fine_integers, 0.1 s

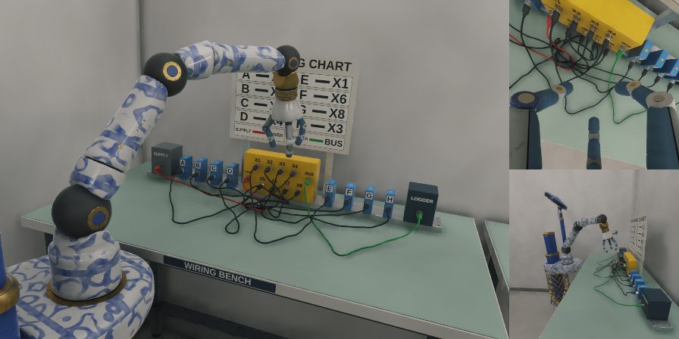R 631 -148 240, 26 5 -96, 15 -99 -1, 67, tips 0 -42 146, 36 21 146, -36 21 146. Base. Camera -421 -706 545, 81 51 -31, 55 -83 6
63136,-14760,24043,-30750,-2237,-4193,6711,0,-4169,14639,3579,2054,14626,-3626,2063,14644,0,0,0

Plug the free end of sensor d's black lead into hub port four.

done
